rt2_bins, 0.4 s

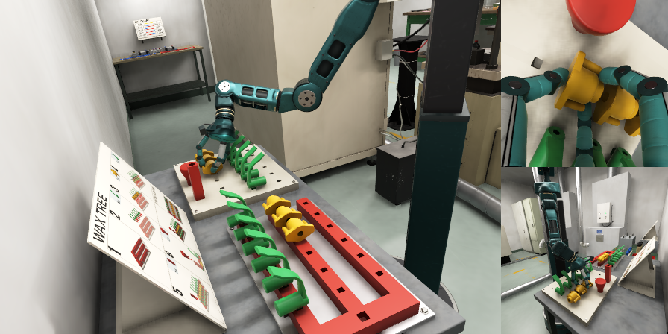R 535 224 906, 34 30 -89, 72 -69 4, 41, tips 0 -28 153, 25 14 153, -26 15 153. Base. Camera -58 1035 1369, 43 -78 -44, -90 -43 -13

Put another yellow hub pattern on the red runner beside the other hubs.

0 130 127 128 128 128 128 221 128 144 119 108 116 114 148 117 116 128 128 128
